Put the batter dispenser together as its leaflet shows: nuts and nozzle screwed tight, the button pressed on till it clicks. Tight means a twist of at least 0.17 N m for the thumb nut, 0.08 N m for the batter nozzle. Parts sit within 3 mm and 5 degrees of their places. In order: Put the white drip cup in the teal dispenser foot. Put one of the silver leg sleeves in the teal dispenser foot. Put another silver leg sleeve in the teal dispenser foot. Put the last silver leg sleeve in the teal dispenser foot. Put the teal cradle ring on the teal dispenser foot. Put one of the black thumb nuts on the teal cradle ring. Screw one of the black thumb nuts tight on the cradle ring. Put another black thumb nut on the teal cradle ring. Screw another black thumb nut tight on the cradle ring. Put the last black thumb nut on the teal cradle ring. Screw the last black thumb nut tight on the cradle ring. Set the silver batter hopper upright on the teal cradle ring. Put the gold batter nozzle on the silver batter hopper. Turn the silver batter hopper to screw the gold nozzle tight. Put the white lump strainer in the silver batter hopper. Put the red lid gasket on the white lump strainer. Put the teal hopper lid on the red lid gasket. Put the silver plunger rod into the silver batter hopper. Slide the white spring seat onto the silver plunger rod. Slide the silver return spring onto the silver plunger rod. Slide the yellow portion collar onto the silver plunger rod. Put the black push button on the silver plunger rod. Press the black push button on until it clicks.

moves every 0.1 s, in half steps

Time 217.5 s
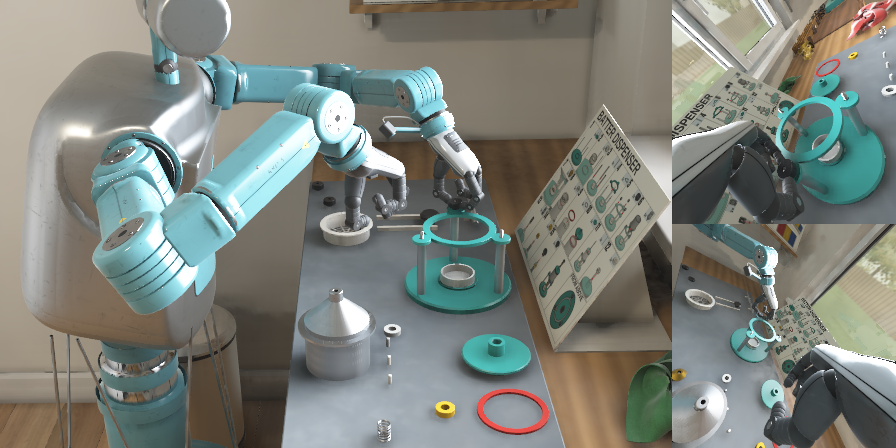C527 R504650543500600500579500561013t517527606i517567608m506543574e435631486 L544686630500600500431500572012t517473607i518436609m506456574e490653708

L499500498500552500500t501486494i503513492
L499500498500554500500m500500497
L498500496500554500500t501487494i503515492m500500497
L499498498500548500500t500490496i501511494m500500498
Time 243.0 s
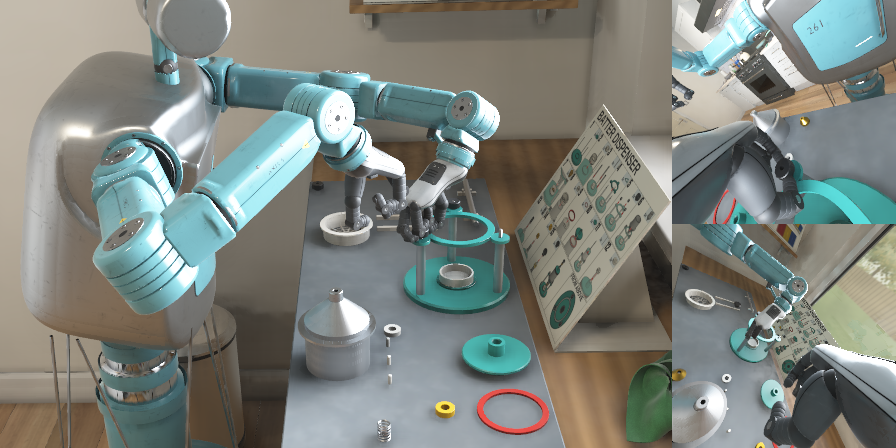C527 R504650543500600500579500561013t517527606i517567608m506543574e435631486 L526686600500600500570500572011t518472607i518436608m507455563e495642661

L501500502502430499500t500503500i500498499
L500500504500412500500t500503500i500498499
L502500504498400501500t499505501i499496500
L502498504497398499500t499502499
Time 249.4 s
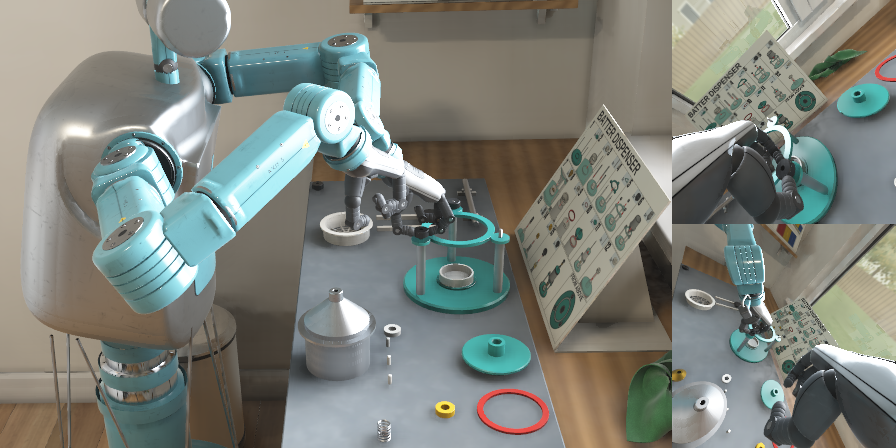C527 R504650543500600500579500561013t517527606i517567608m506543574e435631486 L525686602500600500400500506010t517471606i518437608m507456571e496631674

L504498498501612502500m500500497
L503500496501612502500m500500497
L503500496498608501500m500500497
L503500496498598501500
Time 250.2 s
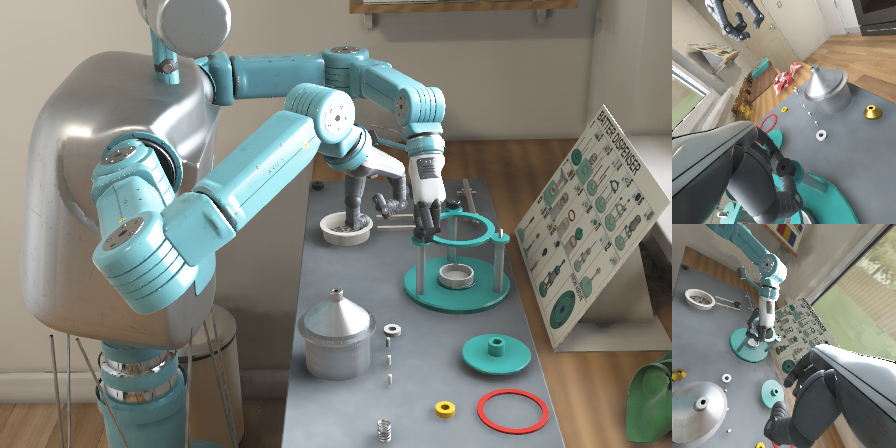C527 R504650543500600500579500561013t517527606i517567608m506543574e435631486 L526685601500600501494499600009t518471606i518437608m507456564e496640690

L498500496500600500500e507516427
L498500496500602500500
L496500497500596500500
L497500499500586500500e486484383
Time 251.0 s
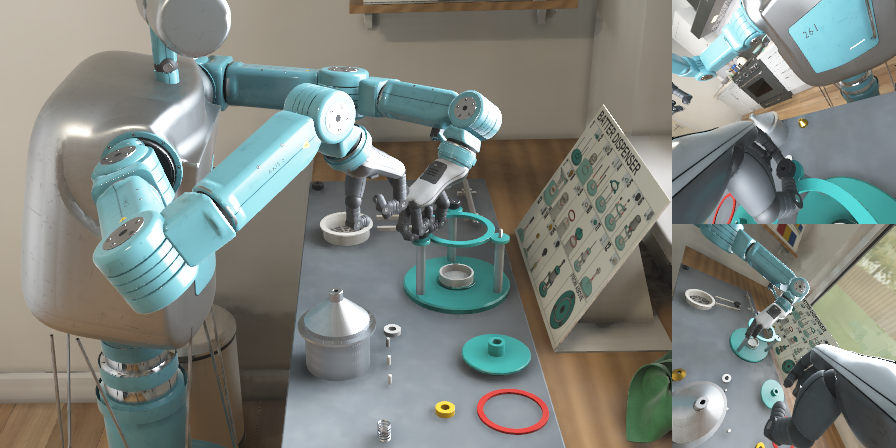C527 R504650543500600500579500561013t517527606i517567608m506543574e435630486 L526685600500600499575501566009t517471606i518436608m507456563e494640659

Lt500497499i501507497m500499499
L501500502502496499500t500498499i501503499m500499500
L501500502502488499500t500500499i500500501m500501500
L502500504502460499500t500501500i500499500m500501501
L502500504502432499500t500502500i500498499e516508607
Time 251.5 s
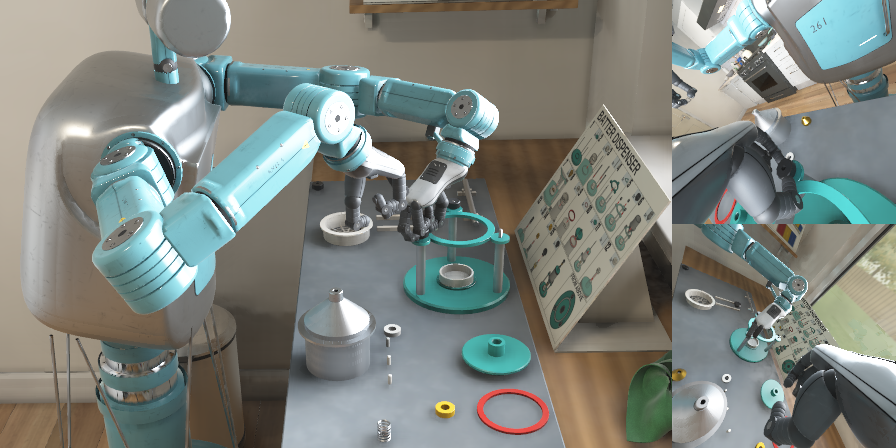C527 R504650543500600500579500561013t517527606i517567608m506543574e435630486 L526685600500600501566500575011t517471606i518435609m507456563e495641665

L502500504499412498500t500503500i500498499
L502500504499400498500t500504501i499497500
L502498504497398499500t500503500i499496500e496462592
L499498503497406499500m500500501
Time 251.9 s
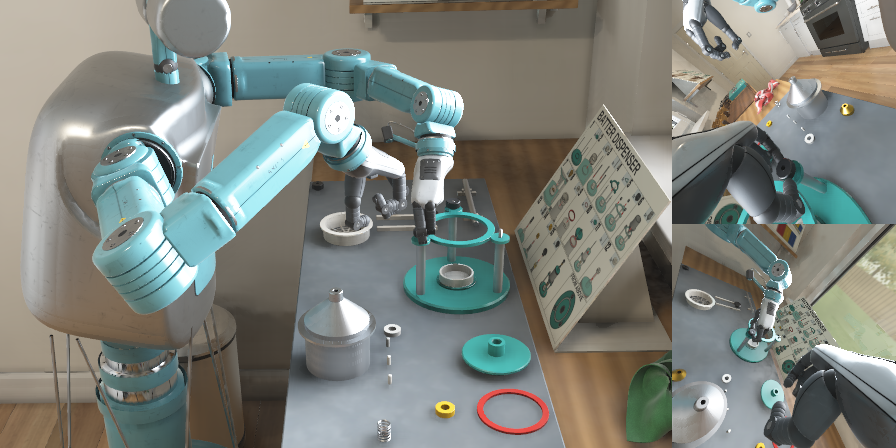C527 R504650543500600500579500561013t517527606i517567608m506543574e435631486 L526685601500600501505499600016t517475607i517432608m507456564e496638687

L499498503497414499500m500500506e491436539
L499500503497418499500m500501507
L499500503498418501500m500500506e495464503
L499500503498416501500m499500505e503508492
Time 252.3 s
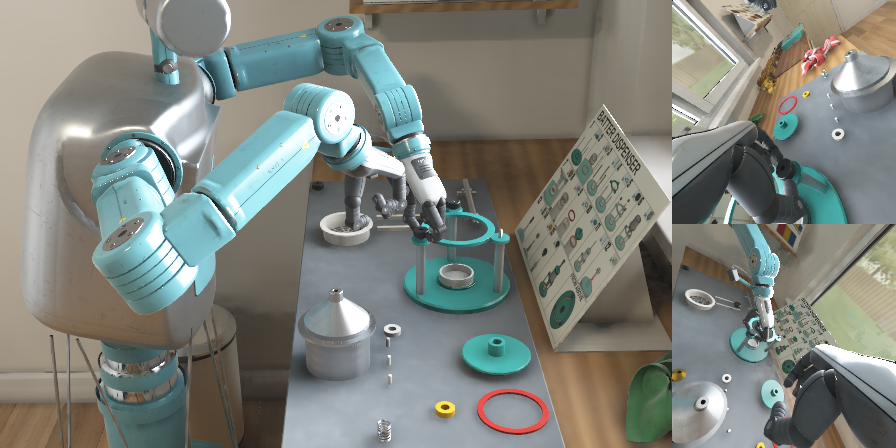C527 R504650543500600500579500561013t517527606i517567608m506543574e435631486 L526686602500600501446499584017t517476607i517430608m507457570e495627692

L499500503500406500500e507520474
L498500501500394500500m500500503
L496498500499388498500
L496498500499386498500e500490410
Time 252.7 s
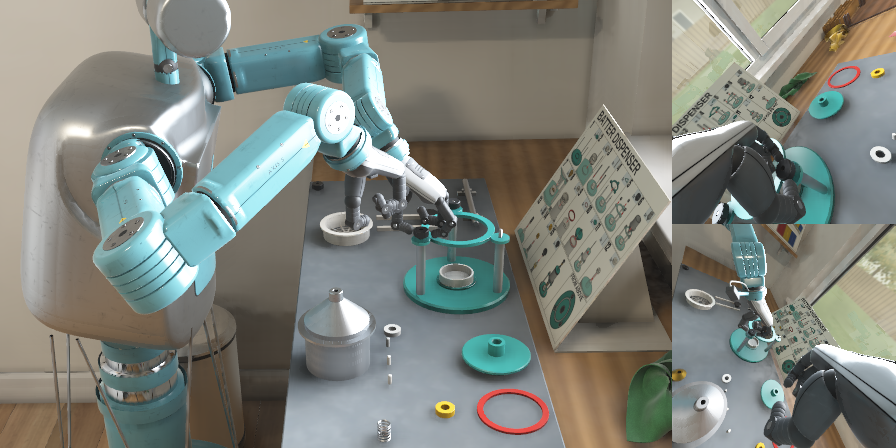C527 R504650543500600500579500561013t517527606i517567608m506543574e435631486 L525686602499600500404499526017t517476607i517430608m506457574e496629682

L498498501502386499500
L496500500503388501500t500498500i500503500e492526398
L493502499503388501500t501495500i501505500
L495502498503392501500i501505500
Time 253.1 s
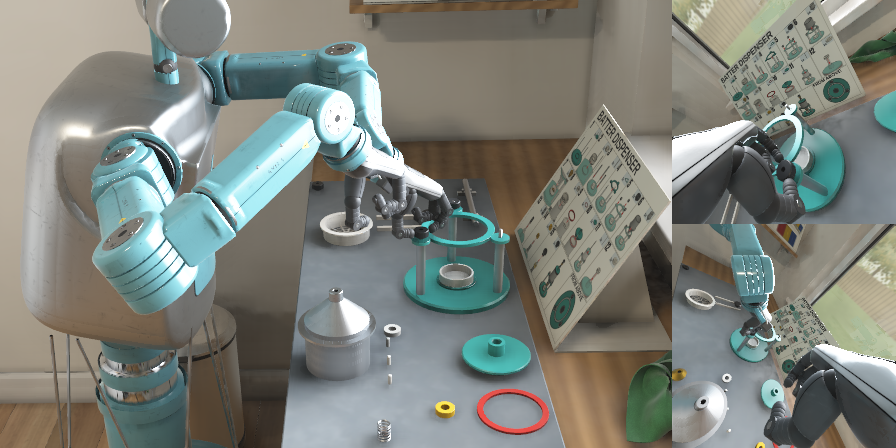C527 R504650543500600500579500561013t517527606i517567608m506543574e435631486 L525685602500600499415500447015t517474607i517432608m507457574e495633662

L495500498503432501500i500505500
L497500499500482500500t500502500i501505500
L501502502500540500500t499502499i500502499
L503502501500584500500t500499499i501503498m500500498e519484571
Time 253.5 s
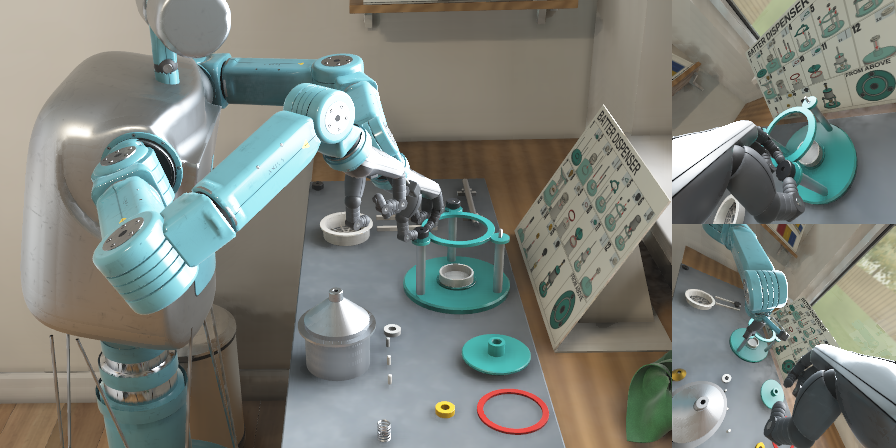C527 R504650543500600500579500561013t517527606i517567608m506543574e435631486 L525685602500600499426500433013t517474607i518436608m507457574e493634657

L503502501501606502500t500495498i501504497m500500497
L503500501501612502500m500500497e514484601
L503500501500612500500t500495498i501506498m500500497
L504500498498610501500m500500497
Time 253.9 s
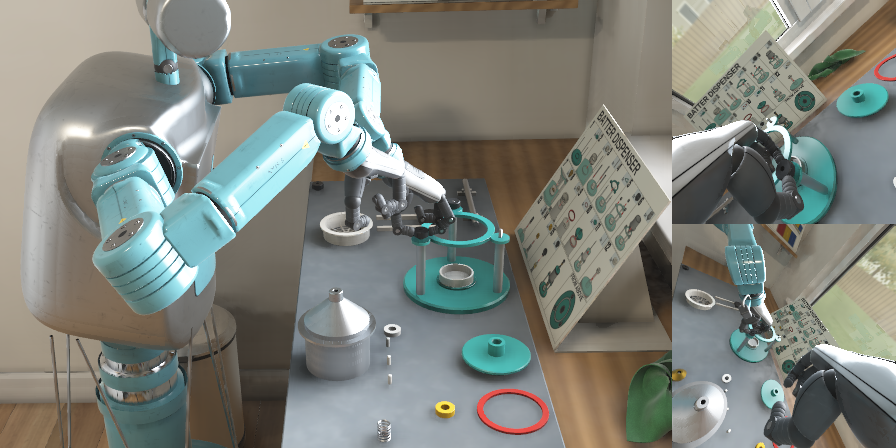C527 R504650543500600500579500561013t517527606i517567608m506543574e435631486 L525686602500600501400500507010t518472606i518437607m507457571e497632677

L504500498498610501500m500500497e497510585
L504500498498610501500m500500497
L503500496500602500500m500500497e494510548
L503500496498592501500
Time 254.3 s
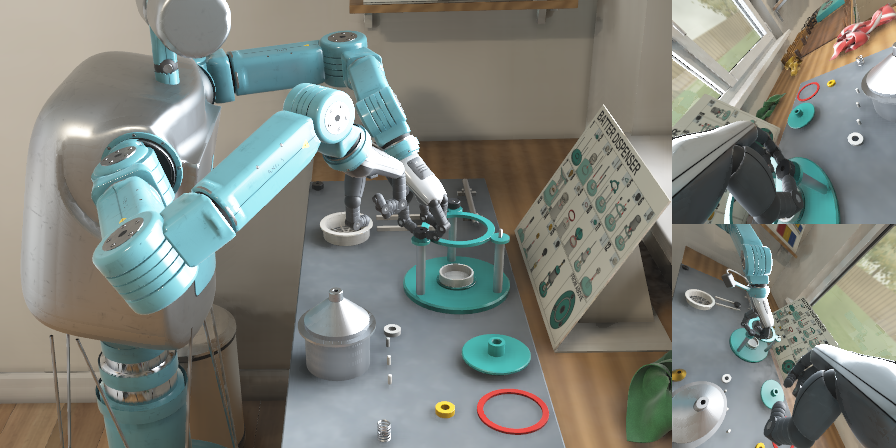C527 R504650543500600500579500561013t517527606i517567608m506543574e435631486 L526685602500600501434500575009t518471606i518436608m507457567e496634691

L503500496498588501500m500500497
L501500497500588500500
L501502497502590499500
L501502497500596500500m500499498
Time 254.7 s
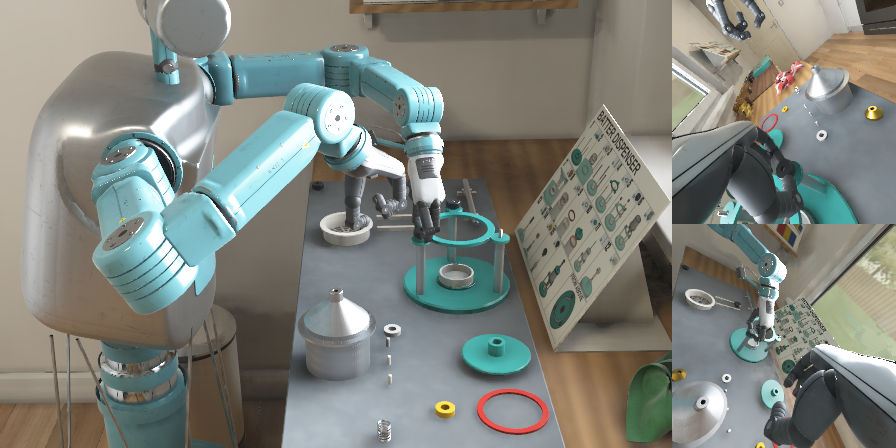C527 R504650543500600500579500561013t517527606i517567608m506543574e435631486 L526685601500600501493499600009t518471606i518436608m507457564e496640689

L500502496500602500500
L498500496500598500500
L498502496502590499500e493486388
L498502496502580499500t499497499i501505498
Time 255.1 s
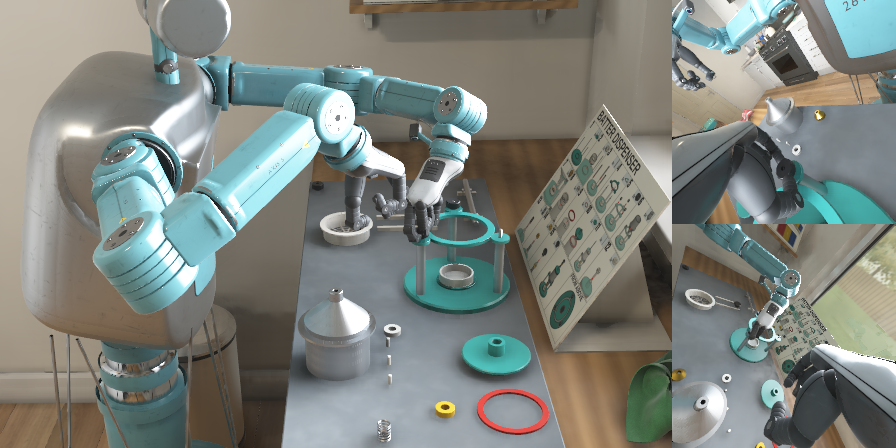C527 R504650543500600500579500561013t517527606i517567608m506543574e435631486 L526685601500600499558501581010t518471606i518436608m507456563e496643670

L497500499502548499500t499499500i500502500
L498500501503508501500t500501500i500499500
L501502502504466498500t500501500i500498500e511498555
L501502502504432498500t500502499i500498499
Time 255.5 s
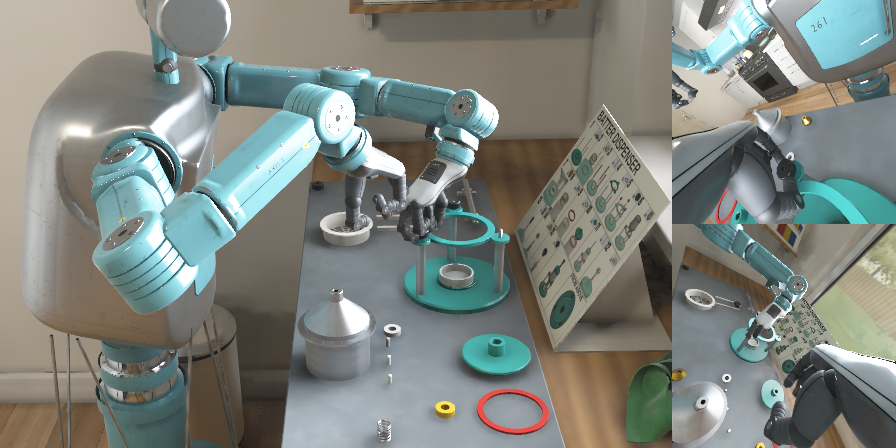C527 R504650543500600500579500561013t517527606i517567608m506543574e435631486 L526685600500600500566500575012t519472607i518435608m507456563e496641666

L500500504500414500500t500503500i500497500
L501500506500402500500t499505501i499496500e502488607
L500500504500398500500t499504500e496460590
L499498503498406501500t499501500m500501504
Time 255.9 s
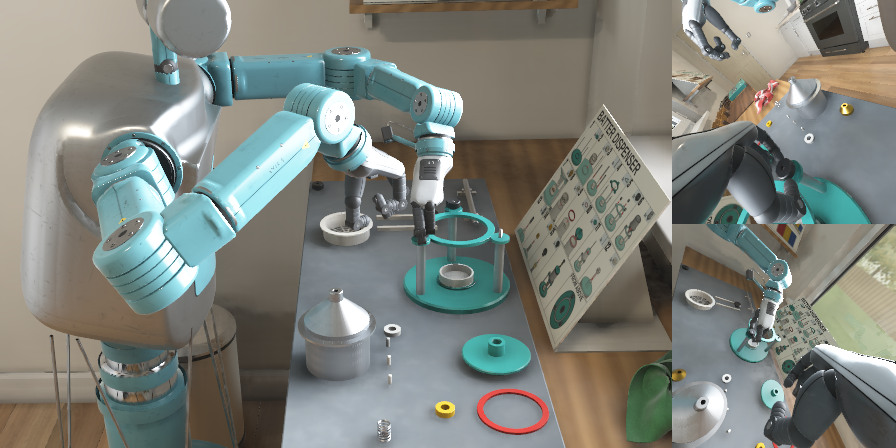C527 R504650543500600500579500561013t517527606i517567608m506543574e435631486 L526686601500600501504498600018t518477607i517431608m507456563e496638687

L499498503498414501500m500501506e490438537
L501500502497418499500m500499507
L499500503499420498500m500500506e494458501
L498500501498420501500m500500505e502500490
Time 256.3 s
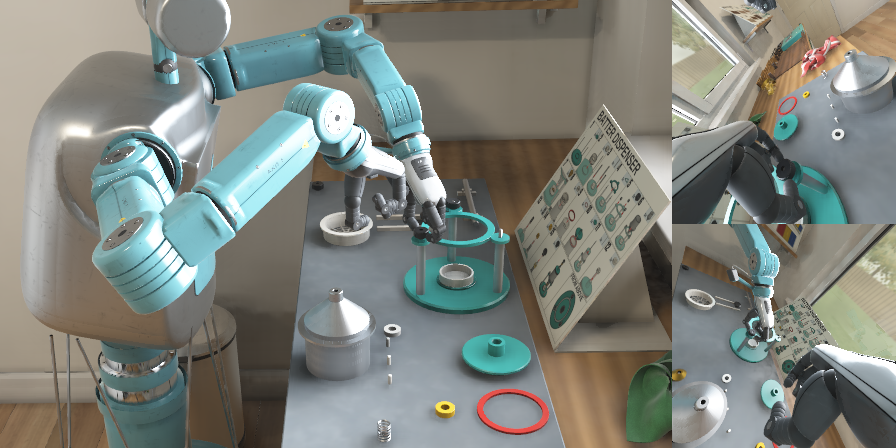C527 R504650543500600500579500561013t517527606i517567608m506543574e435631486 L526686602500600501447499585018t517476607i517430608m507456570e495627692

L498500501498408501500m500501504e507522478
L499502503500396500500
L499498503500388500500
L498498501502386499500e500488410
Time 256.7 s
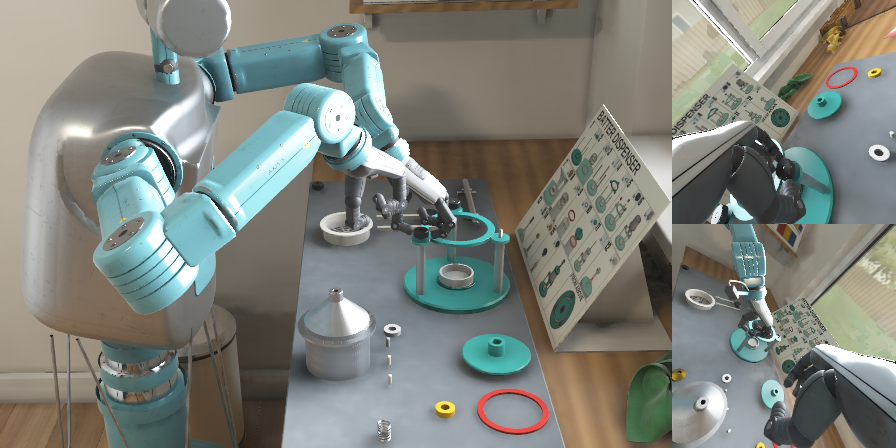C527 R504650543500600500579500561013t517527606i517567608m506543574e435631486 L525686602499600500404499528017t517476607i517430608m507457574e496629683

L496498502502388499500
L496498500502388499500t500498500i500502500e493526400
L495500498502386499500t500495500i500505500
L495504498503390501500
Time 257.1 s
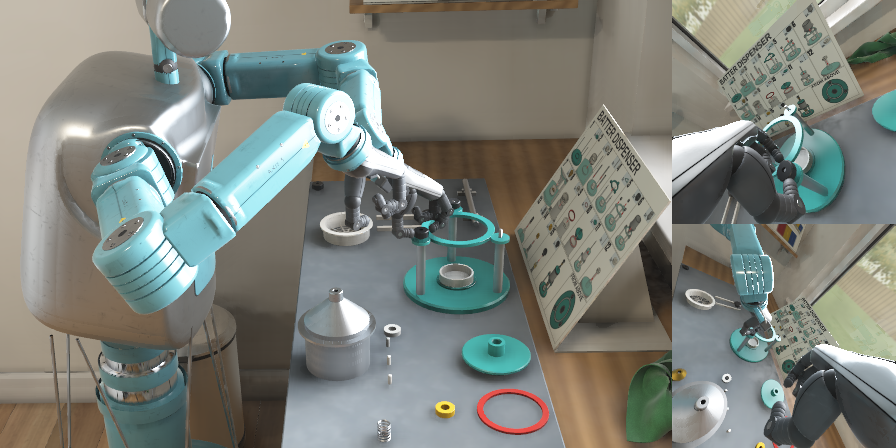C527 R504650543500600500579500561013t517527606i517567608m506543574e435631486 L525685602500600499414500449015t517474607i517432608m507457574e495632662

L495502498503428501500t500499500i501505500
L497502499501476502500t500502500i501505500
L501500502500534500500t500502499i500501499
L501500502500582500500t500499499i500502498m500500499e518480569
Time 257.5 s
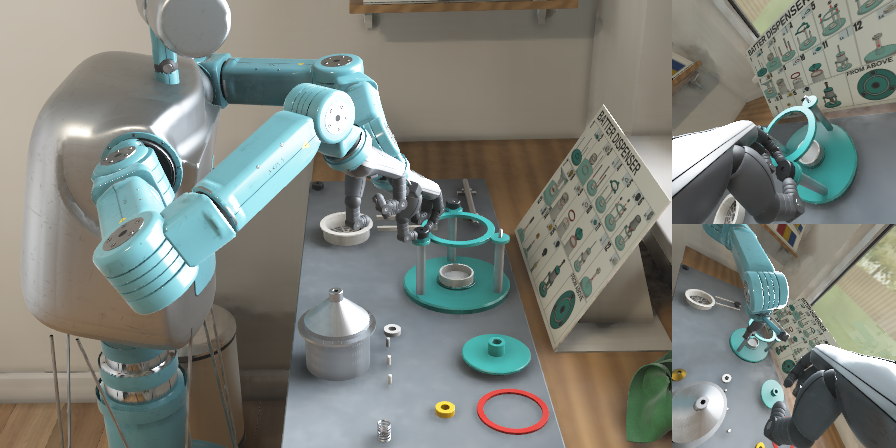C527 R504650543500600500579500561013t517527606i517567608m506543574e435631486 L525686602500600500427500432013t517474607i518437608m507457574e493634656

L503500501500606500500t501495498i501504497m500500497
L503500501500610500500i501505498
L502502499501610502500t500496499m500500497e509494599
L504500498501612502500t500495499i501506498m500500497
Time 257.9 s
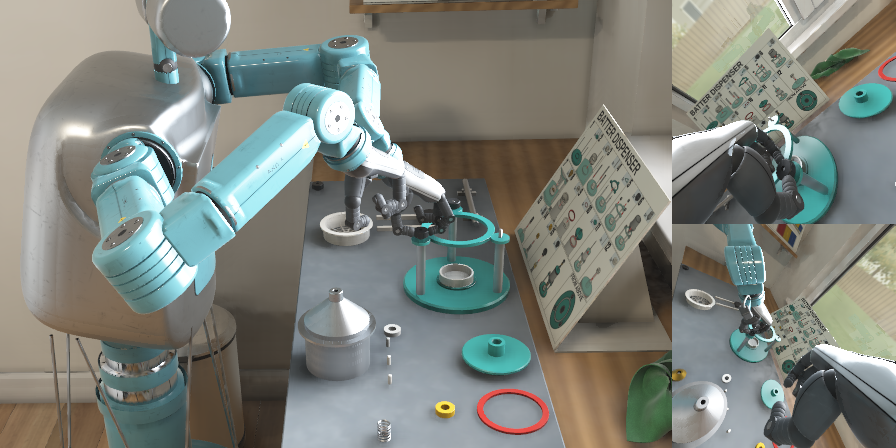C527 R504650543500600500579500561013t517527606i517567608m506543574e435631486 L525686602500600500400500504010t518472606i518437607m507457571e496631676

L503500496498612501500m500500497
L501502497498610501500m500500497e494512571
L501502497498602501500m500500497
L501502497500594500500e496508527
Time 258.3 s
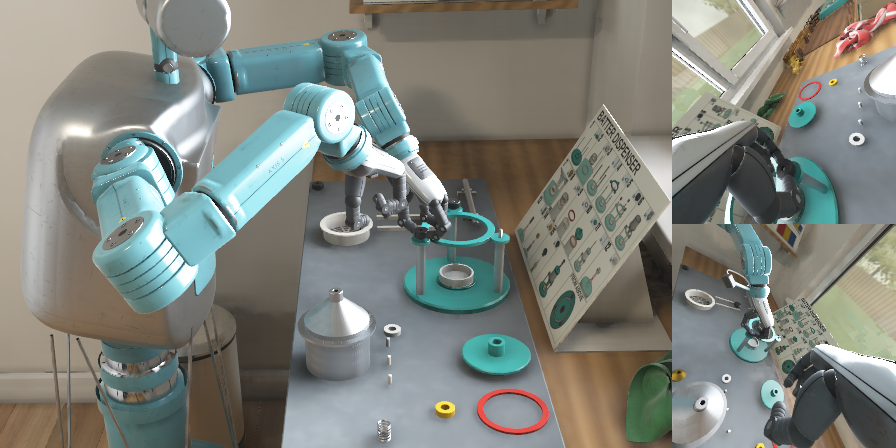C527 R504650543500600500579500561013t517527606i517567608m506543574e435630486 L526685602500600501433499574009t518471606i518436608m507457567e496633691

L501502497500588500500m500500497
L501502497500586500500
L501500497500586500500
L501502497500592500500i501507497m500499498
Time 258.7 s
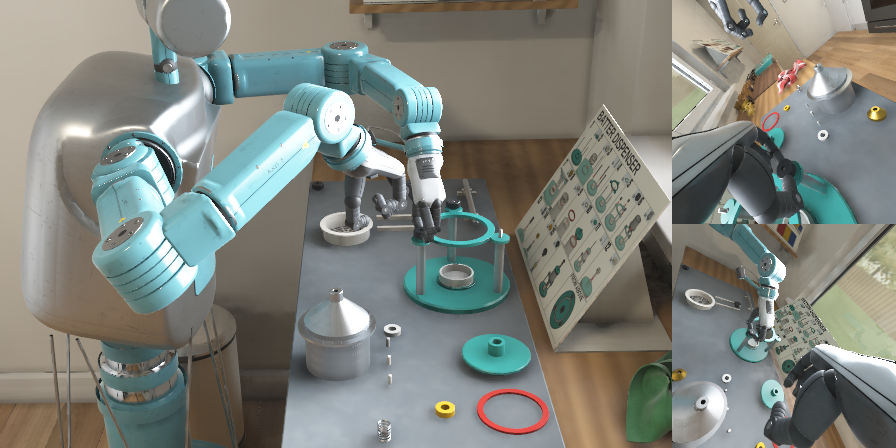C527 R504650543500600500579500561013t517527606i517567608m506543574e435631486 L526685601500600501490499599009t518471606i518436608m507457564e496639690

L498502496500600500500
L498502496500600500500
L499502498500592500500
L497502499501584497500e488478387
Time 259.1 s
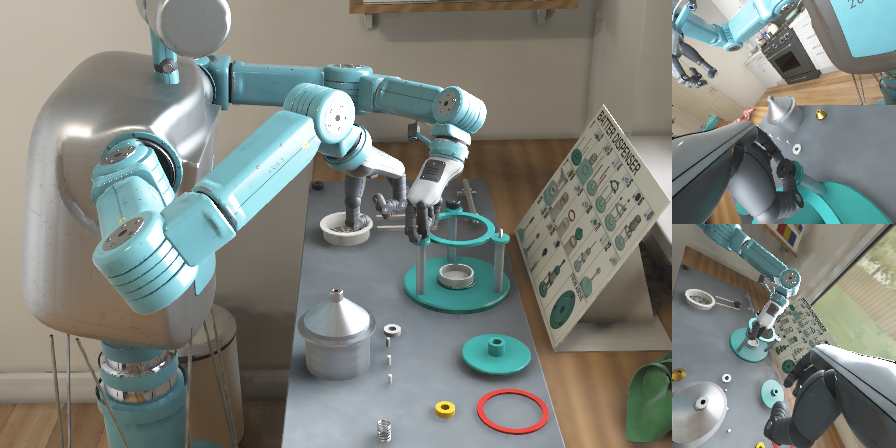C527 R504650543500600500579500561013t517527606i517567608m506543574e435631486 L526685601499600500556501583010t518471606i518436608m507456563e496643671

L497502499501556497500
L498500501502524499500
hold
hold
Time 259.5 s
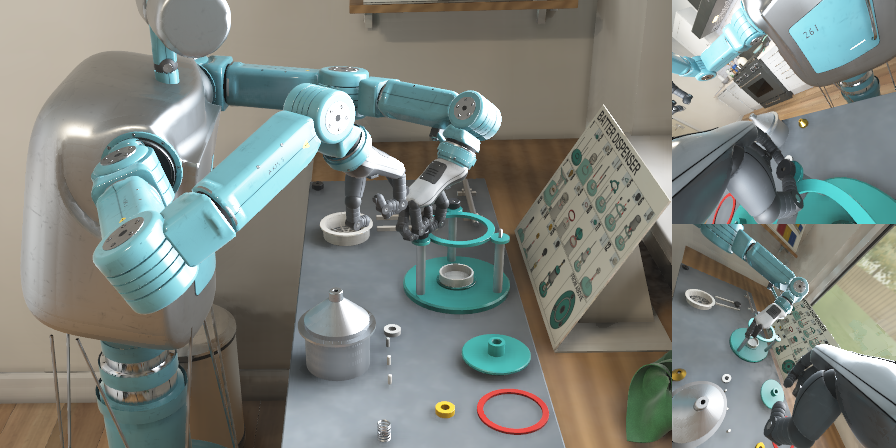C527 R504650543500600500579500561013t517527606i517567608m506543574e435631486 L525685600499600499575501566010t518471607i518436608m507456563e494640660

L500502500502498499500t499497499i501506498m500499500
L500502500502488499500t500499499i501502499
L503502501503460496500t500501500i500499500m500501500
L504502503501432497500t500501500m500501500e516504604
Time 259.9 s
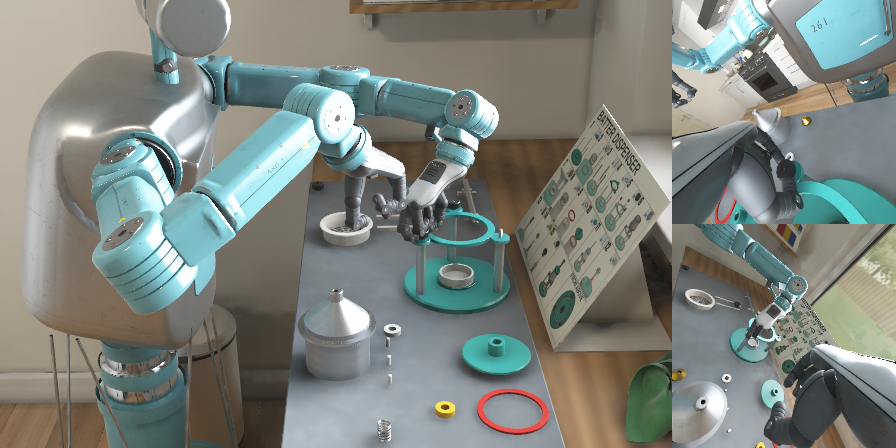C527 R504650543500600500579500561013t517527606i517567608m506543574e435631486 L526686600500600501566500575011t518471607i518436608m507455563e495641666

L502502504500414500500t500502500i499498500
L502500504500402500500t500503500i499498500
L502500504497398499500t500505501i499496500e496462592
L500498504497406499500t500503500m500500501
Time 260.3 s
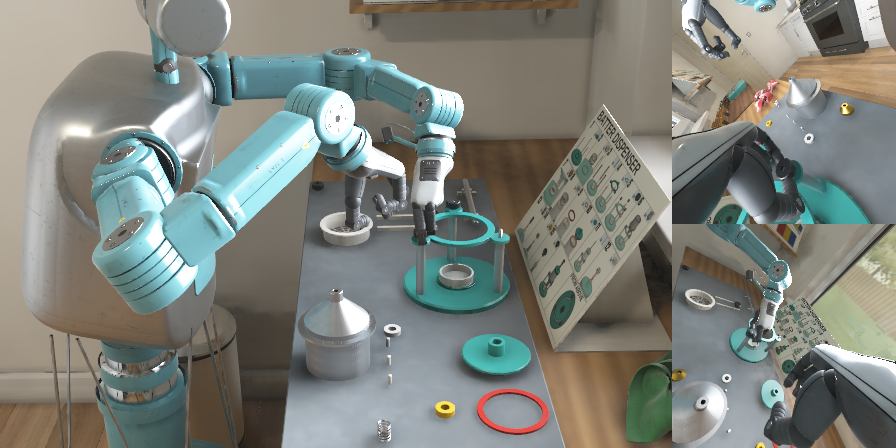C527 R504650543500600500579500561013t517527606i517567608m506543574e435631486 L526686601500600501505499600015t517475607i517433608m507456563e496638687

L500498504498414501500m500501506
L501498502498418501500e490432515
L498500501500420500500m500500506e494456501
L496500502500420500500m500500506e502500490
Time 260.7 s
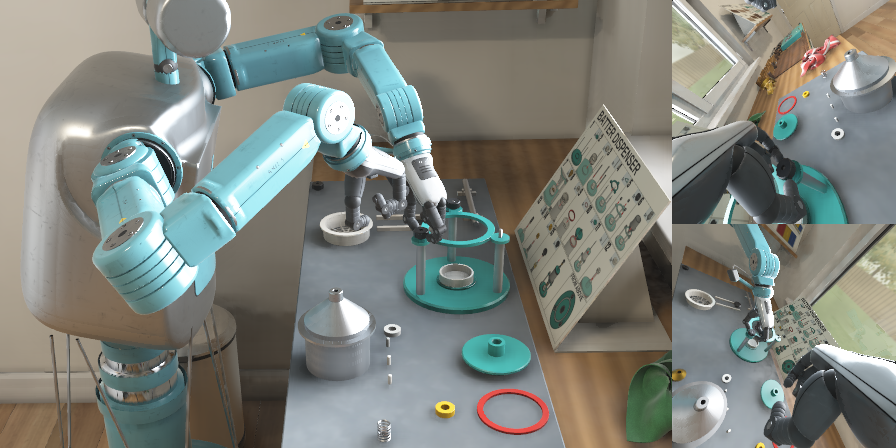C527 R504650543500600500579500561013t517527606i517567608m506543574e435631486 L526686602500600501447499585017t517476607i517431608m507457569e495626691

L498500501500408500500e507520474
L501498502499396498500m499500504
L500498500499388498500
L498500501499386498500
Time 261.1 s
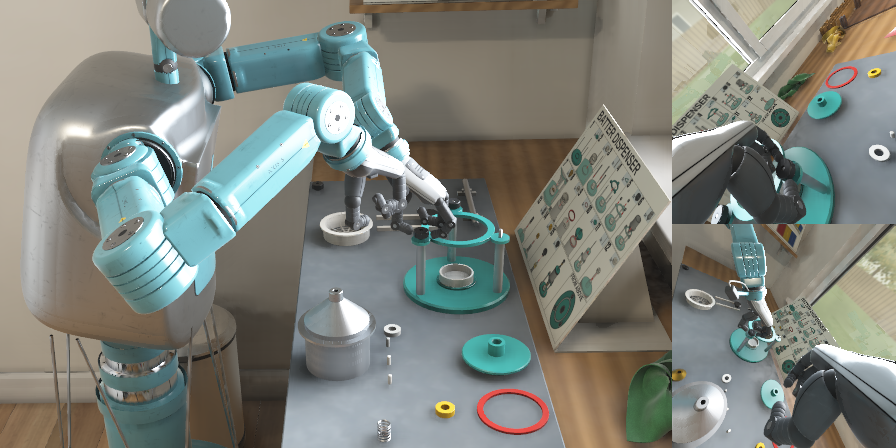C527 R504650543500600500579500561013t517527606i517567608m506543574e435631486 L525686602499600500404499528017t517476607i517431608m506457574e496628682

L496500500502388499500e495498401
L496500500502388499500t499498500i500502500e492520398
L496498500502388499500t500495500i501505500
L495502498501390502500
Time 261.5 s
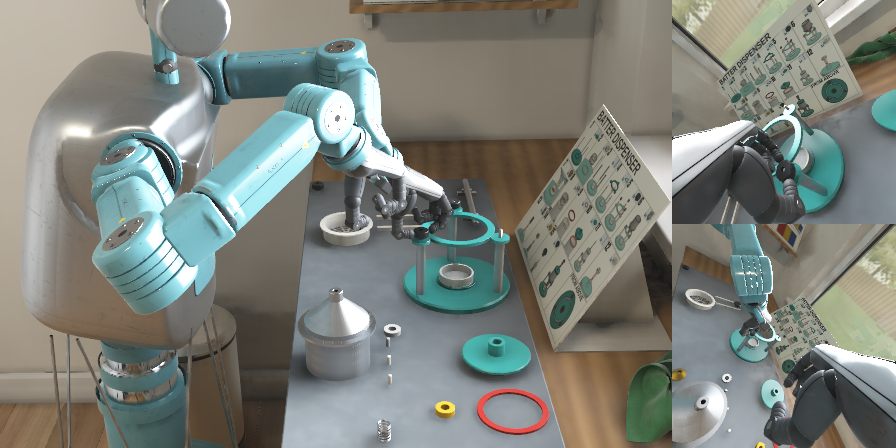C527 R504650543500600500579500561013t517527606i517567608m506543574e435631486 L525686602500600499414500449015t517475607i517432608m506457574e495631662

L495502498501426502500t501496500i501505500
L496502500503476501500t500502500i500505500
L501500502502534499500t500502499i500501499
L503500501500582500500t500499498i500503498m500500499
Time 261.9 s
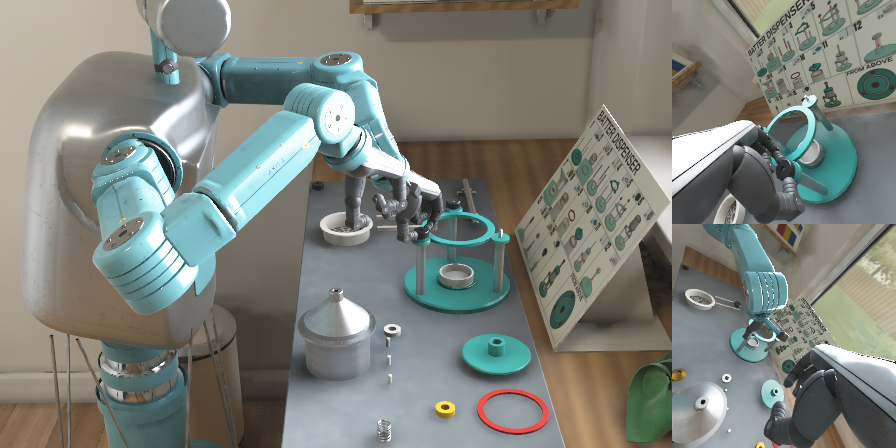C527 R504650543500600500579500561013t517527606i517567608m506543574e435631486 L525686602500600500427500432012t517474607i518436608m506457574e493633656

L503500501500606500500t500496498i501504497m501500497e520480594
L503500501500612500500t500495499i501505498
L504500500501610502500t500495499i501506498m500500497
L504500500499610503500m500500497e503502596
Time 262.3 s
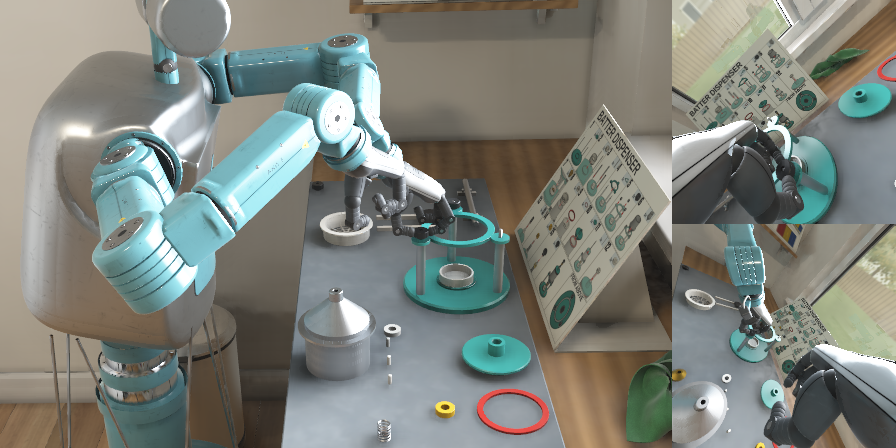C527 R504650543500600500579500561013t517527606i517567608m506543574e435631486 L525686602500600501400500504010t518472606i518437607m507457571e496631676

L503500501498612501500i501507498m500500497
L502502499498612501500m500500497e494512575
L502502499498602501500m500500497e495508550
L502502499498592501500
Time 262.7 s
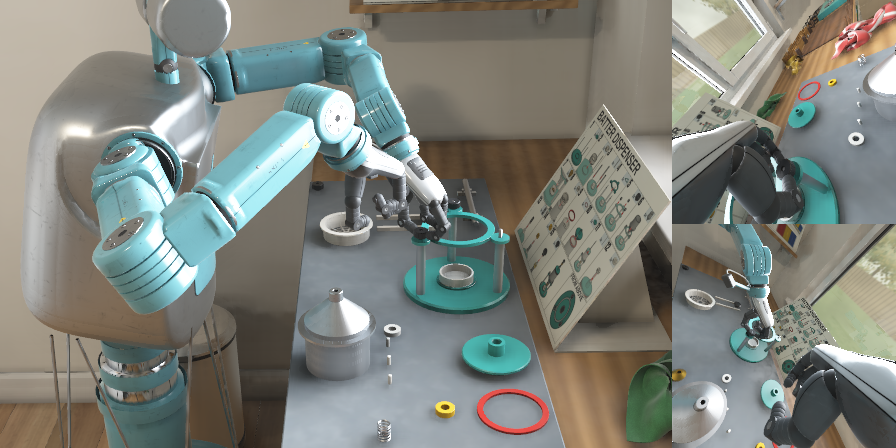C527 R504650543500600500579500561013t517527606i517567608m506543574e435631486 L526686602500600501433500574009t518471606i518436608m506457567e496632691

L502502499500586500500m500500497
L501502497501584502500
L501502497501586502500e505532470
L501502497499592503500m500499498
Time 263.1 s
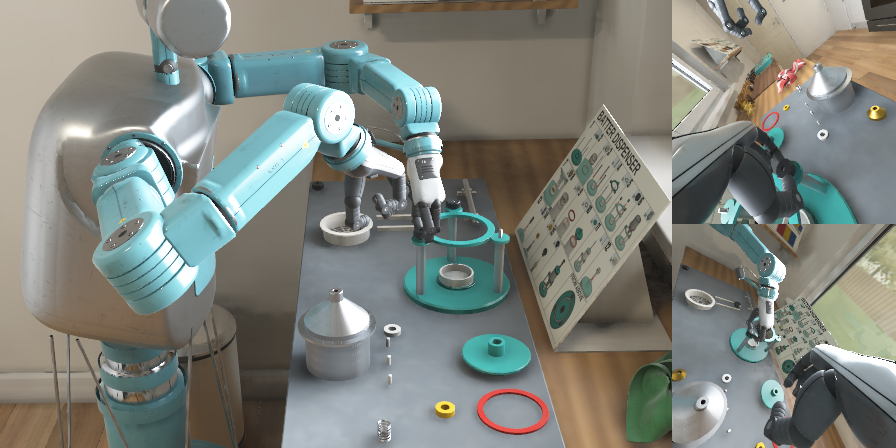C527 R504650543500600500579500561013t517527606i517567608m506543574e435631486 L526686601500600501490499599009t518471606i518436608m506457565e496638690

L500502496500600500500
L498502496500600500500
L498502496500592500500
L499502498500584500500t499497499i501506497m500499500
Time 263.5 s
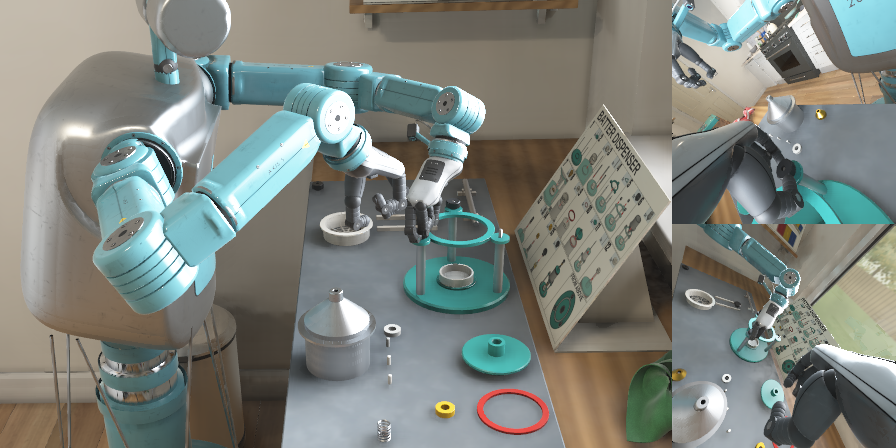C527 R504650543500600500579500561013t517527606i517567608m506543574e435631486 L526686601500600500556500583010t518471606i518436608m506456563e496643671

L497502499500554500500t499499499i500503499
L497502499503516501500t500501500i500499500m500501500
L501502502504472500500t500501500m500501500e508496541
L501502502502436499500t500502500i500498500
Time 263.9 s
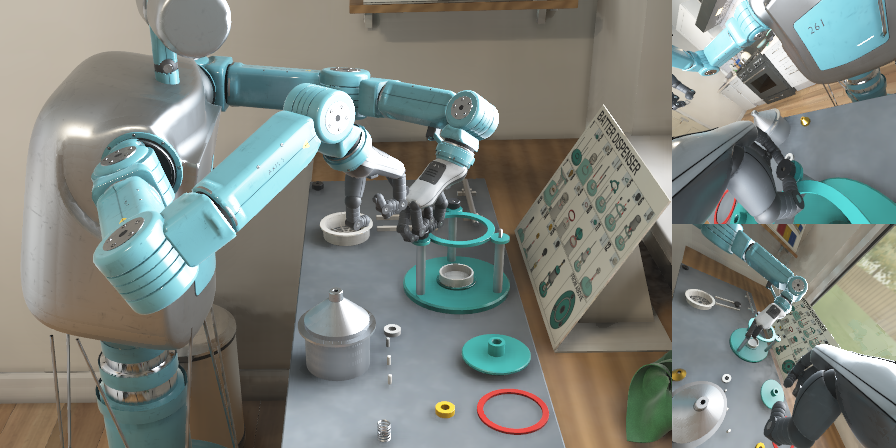C527 R504650543500600500579500561013t517527606i517567608m506543574e435631486 L526686600500600500568500573011t518472606i517435608m506456563e495641665

L502500504500416500500t500503500i500498500
L502500504500404500500t499505500i499496500
L501498502500398500500i499496500e496468592
L501498502497404499500t499501500m500500503e492444570
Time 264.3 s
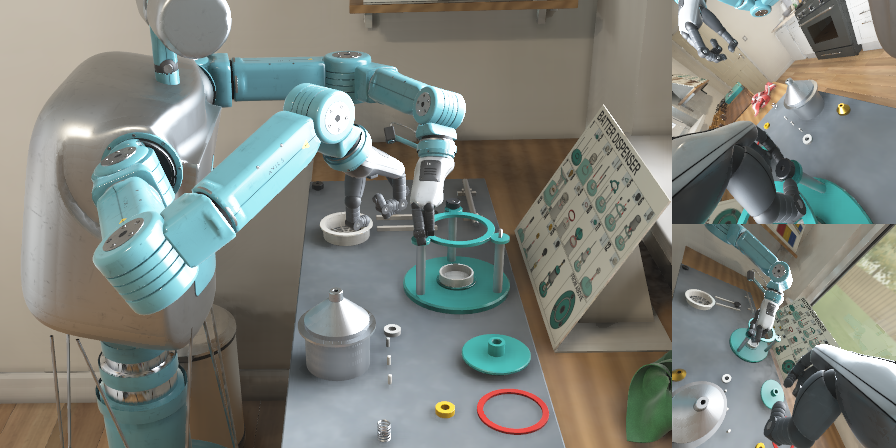C527 R504650543500600500579500561013t517527606i517567608m506543574e435631486 L526686601500600502508498600018t517476606i517431608m506456563e497639686

L500498504497412499500m500500506
L499498503498416501500i500500499m500500508
L499500503498418501500m500500506e496460505
L499500503498418501500m500500505e502498495
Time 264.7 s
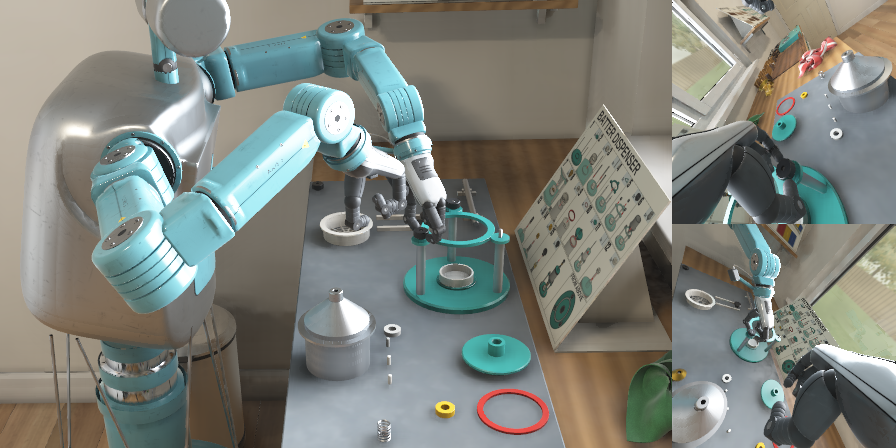C527 R504650543500600500579500561013t517527606i517567608m506543574e435631486 L526686602500600501449499586017t517476606i517430608m506456571e495628692

L498500501500408500500e507522474
L498498501500396500500m500500502
L497498499499388498500
L498500501499388498500
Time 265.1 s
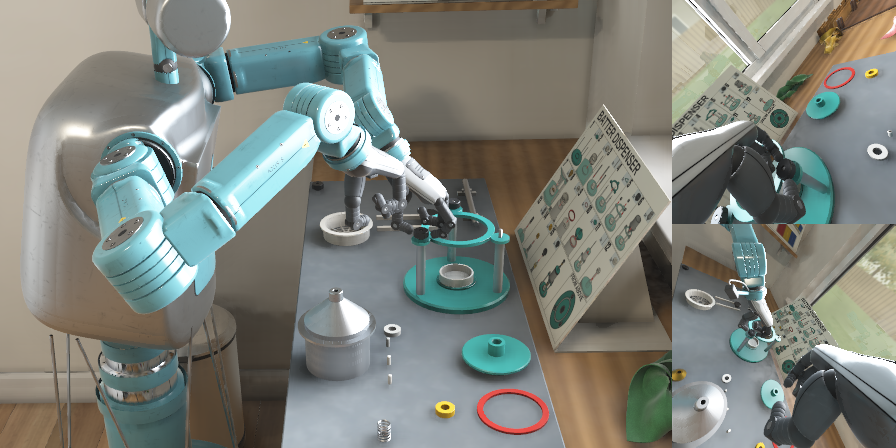C527 R504650543500600500579500561013t517527606i517567608m506543574e435631486 L525686602499600500405499530017t517476606i517430608m506456574e496630683

L498500501502388499500e497496400
L496500500503386501500t500499500i500501500
L495500498502386499500t501495500i501505500
L495500498502390499500e477516399
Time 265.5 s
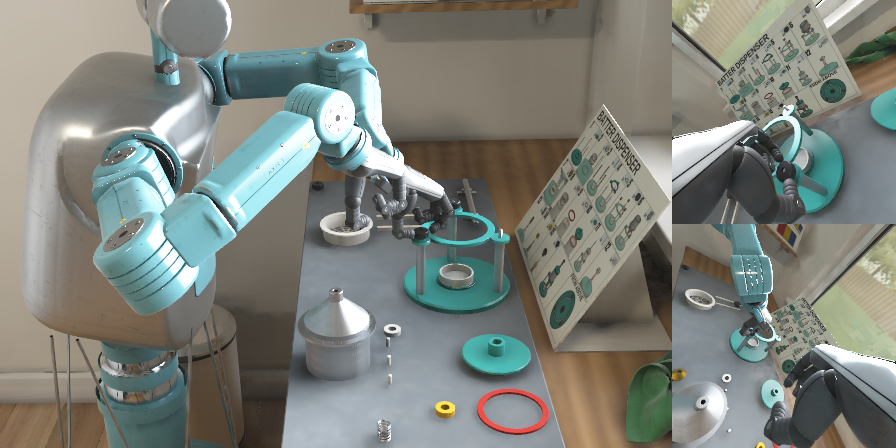C527 R504650543500600500579500561013t517527606i517567608m506543574e435631486 L525686602500600499413500451016t517475606i517432608m506456574e495631663

L495502498503422501500t500499500i501505500
L497500499501470502500t499502500i500505500
L501502502501528502500i499500500
L501502502500578500500t500499499i500501499
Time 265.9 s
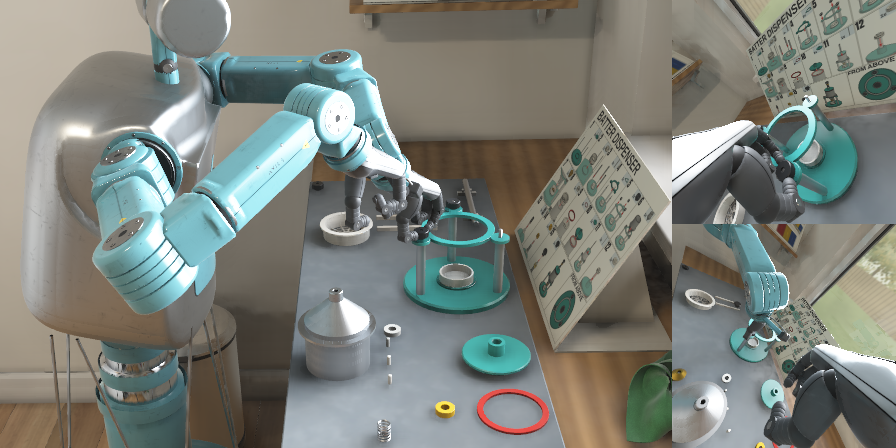C527 R504650543500600500579500561013t517527606i517567608m506543574e435631486 L525686602500600500428500431013t517474607i518436608m506456574e493632656

L501500502500604500500t501496498i501503498m500500497e520478594
L503500501500612500500t501494498i501505498
L504500498500612500500t500496499m500500497
L504500498498612501500t500495499i501506498m500500497e504502597
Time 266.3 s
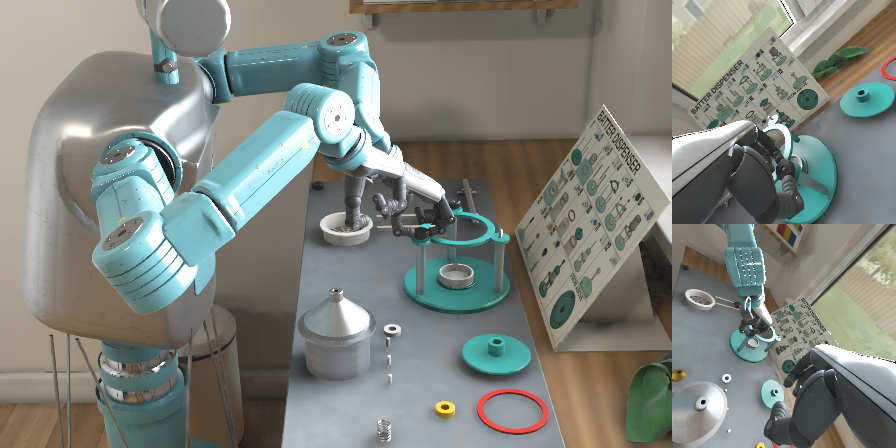C527 R504650543500600500579500561013t517527606i517567608m506543574e435631486 L525686602500600501400500502010t518472606i518437607m506456571e496630676

L502500499499612503500m500500497
L501500497501610502500m500500497
L501502497498604501500m500500497e495508550
L501502497498594501500
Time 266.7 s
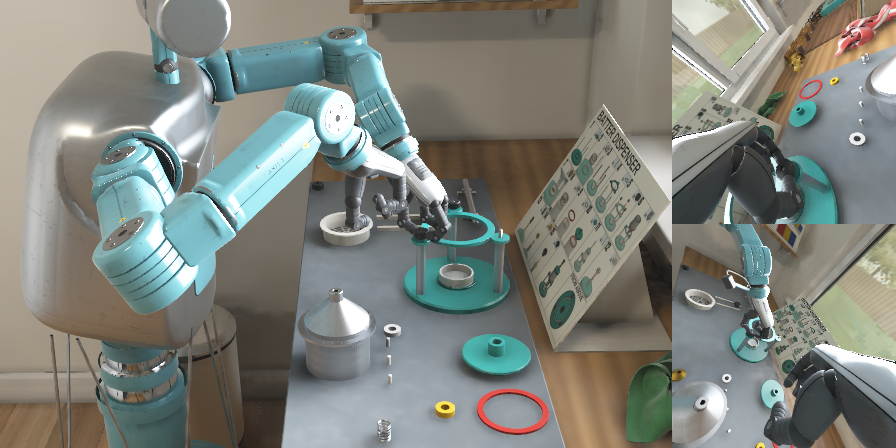C527 R504650543500600500579500561013t517527606i517567608m506543574e435631486 L526686602500600501432499573010t518471606i518436608m506456567e496631691

L501500497498588501500m500500497
L501500497500586500500
L500500496500586500500
L500500496500590500500t499496498i501507497m500499498e505554450
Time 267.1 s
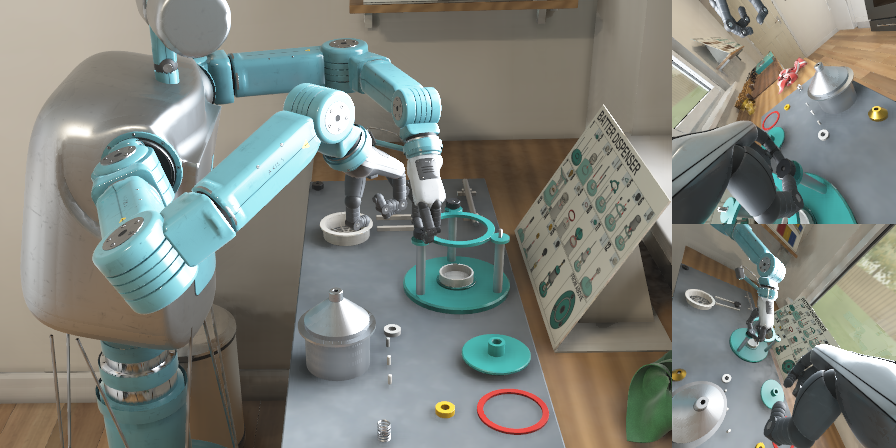C527 R504650543500600500579500561013t517527606i517567608m506543574e435631486 L526686601500600501488499599010t518471606i518436608m507456564e496638690

L498500496500598500500
L498500496500600500500
L498502496500594500500
L496502497500586500500e489472384
